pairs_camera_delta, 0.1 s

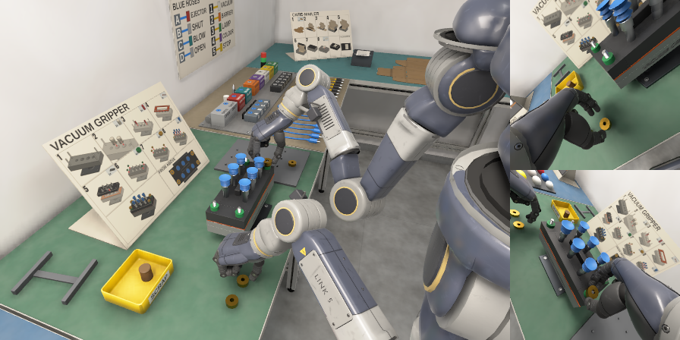R 32 -26 867, -1 82 58, -98 10 -16, 20, tips 15 26 124, 24 61 125, 6 62 125, -10 40 65, -21 39 59. L -29 215 679, -1 82 57, 92 23 -32, 37, tips 15 -21 125, 24 -73 126, 6 -73 126, -10 -40 66, -22 -39 59. Base. Camera 1411, 0 -82 -57

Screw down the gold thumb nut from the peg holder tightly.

R: position x=+1 y=-1 z=+0 rotation rx=-0.1 ry=+5.3 rz=+3.7 grip=-17 thumb thumb_x=+2 thumb_y=+19 thumb_z=-6 index index_x=-2 index_y=-11 index_z=-4 middle middle_x=+0 middle_y=-9 middle_z=-4 ring ring_x=+0 ring_y=+0 ring_z=-2 little little_x=+0 little_y=+0 little_z=-2 | L: position x=+0 y=+0 z=+0 grip=+1 thumb thumb_x=+0 thumb_y=+0 thumb_z=+0 index index_x=+0 index_y=+0 index_z=+0 middle middle_x=+0 middle_y=+0 middle_z=+0 ring ring_x=+0 ring_y=+0 ring_z=-1 little little_x=+0 little_y=+0 little_z=+0 | base forward=+0 left=+0 turn_left=+0.0
